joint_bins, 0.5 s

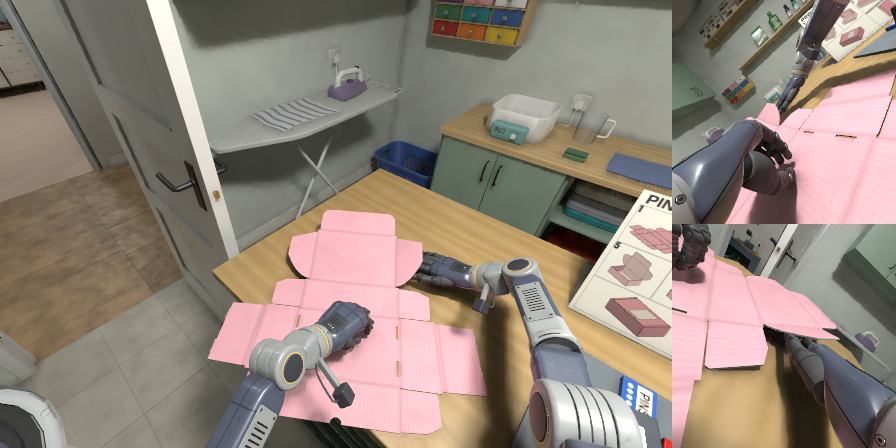R joints 5 56 -7 19 63 -62 -86, 671 -90 826, 10 27 -96, 46 84 29, 30, tips 53 104 75, 26 144 96, 4 153 102, -17 145 98, -40 123 85. L joints 2 -6 -12 105 25 -41 -30, 478 57 872, 37 -21 -90, -79 44 -43, 11, tips 15 -35 124, 21 -61 125, 4 -61 125, -12 -62 121, -27 -63 109. Torso joints 619. Base. Head 14 40. Camera 114 20 1489, 74 19 -65, 24 -97 0

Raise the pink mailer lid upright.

127 118 132 145 134 112 138 77 129 128 127 128 127 128 128 128 128 128 128 128 128 128 128 128 128 128 128 128 128 128 70 128 130 128 128 128 128 128 128 128 128 128 128 128 128 128 128 128 128 128 128 128
